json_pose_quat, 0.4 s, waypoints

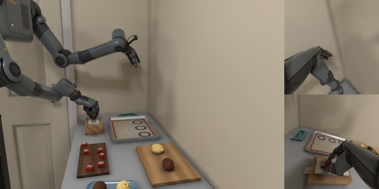R 404 125 79, 15 25 -96, 97 -24 9, 6, tips 17 30 124, 25 60 125, 6 45 65, -13 42 58. L 658 323 353, 41 7 -91, -17 -97 -15, 96, tips 17 13 122, 29 -106 123, 6 -107 125, -18 -107 121. Camera 548 -963 418, 11 97 -20, 99 -11 1
{"right": {"position": [0.404, 0.125, 0.079], "rotation": [0.052, -0.774, -0.615, -0.141], "gripper": 0.006, "thumb": [0.017, 0.030, 0.124], "index": [0.025, 0.060, 0.125], "middle": [0.006, 0.045, 0.065], "ring": [-0.013, 0.042, 0.058]}, "left": {"position": [0.658, 0.323, 0.353], "rotation": [0.057, -0.973, 0.098, -0.203], "gripper": 0.096, "thumb": [0.017, 0.013, 0.122], "index": [0.029, -0.106, 0.123], "middle": [0.006, -0.107, 0.125], "ring": [-0.018, -0.107, 0.121]}}

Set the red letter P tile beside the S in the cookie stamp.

{"right": {"position": [0.403, 0.123, 0.075], "rotation": [0.053, -0.774, -0.615, -0.141], "gripper": 0.000, "thumb": [0.018, 0.038, 0.122], "index": [0.024, 0.052, 0.123]}, "left": {"position": [0.658, 0.322, 0.353], "index": [0.029, -0.106, 0.124]}}
